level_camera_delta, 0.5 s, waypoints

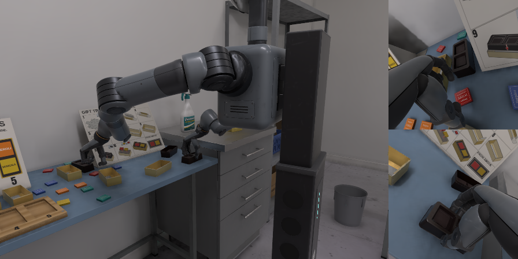R -23 399 1253, 0 100 0, -79 0 61, 45, tips 16 14 124, 26 76 125, 6 76 124, -15 76 121. L -447 387 1085, 0 100 -1, 97 0 -22, 27, tips 17 -16 108, 27 -76 109, 6 -44 75, -13 -40 67. Base. Camera 1229, 0 21 98, 100 2 0

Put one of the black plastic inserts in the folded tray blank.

R462447462500494499486t501520496i499489498m500494499r500498500 L500500500500500500501t500500500i500500500m500501499r500500500 B500500500
